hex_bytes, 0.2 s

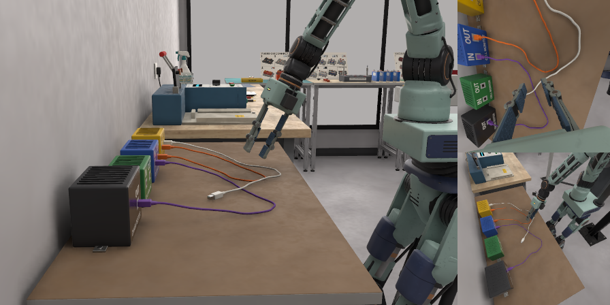R 78 281 1273, -44 90 -5, 84 42 35, 40. Base. Camera 1244, 0 23 97, 100 0 0

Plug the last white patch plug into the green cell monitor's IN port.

7D07557CA8417BF64AB65800800800
